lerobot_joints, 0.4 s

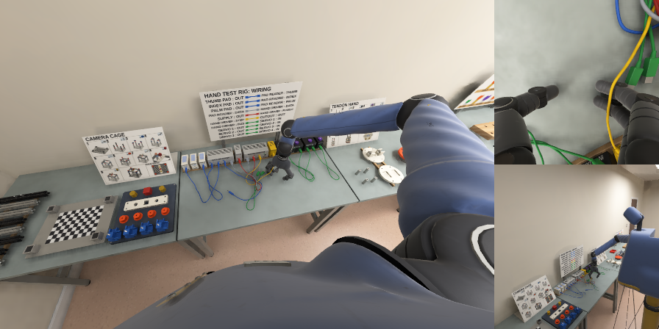R joints 76 50 -109 102 -63 -15 95, 660 -333 14, -1 0 -100, 71 71 -1, 60, tips 0 -42 168, 15 41 169, -15 41 169. Torso joints 873. Base. Head -12 52. Camera 131 -23 881, 60 -12 -79, -21 -98 0
{"j1.pos": 75.9, "j2.pos": 49.9, "j3.pos": -108.7, "j4.pos": 102.1, "j5.pos": -63.2, "j6.pos": -15.1, "j7.pos": 95.2, "grip.pos": 40, "thumb_x.pos": 0.0, "thumb_y.pos": -42.0, "thumb_z.pos": 167.7, "index_x.pos": 15.2, "index_y.pos": 40.5, "index_z.pos": 169.2, "middle_x.pos": -15.2, "middle_y.pos": 40.9, "middle_z.pos": 168.7, "t1.pos": 872.5, "forward.pos": 0.0, "left.pos": 0.0, "turn_left.pos": 0.0, "pan.pos": -11.9, "tilt.pos": 52.0}

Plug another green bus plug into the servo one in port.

{"j1.pos": 75.7, "j2.pos": 50.7, "j3.pos": -108.8, "j4.pos": 103.4, "j5.pos": -63.1, "j6.pos": -15.6, "j7.pos": 94.4, "grip.pos": 40, "thumb_x.pos": 0.0, "thumb_y.pos": -42.8, "thumb_z.pos": 168.5, "index_x.pos": 15.2, "index_y.pos": 40.8, "index_z.pos": 168.6, "middle_x.pos": -15.2, "middle_y.pos": 39.9, "middle_z.pos": 169.7, "t1.pos": 872.5, "forward.pos": 0.1, "left.pos": 0.0, "turn_left.pos": 0.0, "pan.pos": -11.9, "tilt.pos": 52.0}
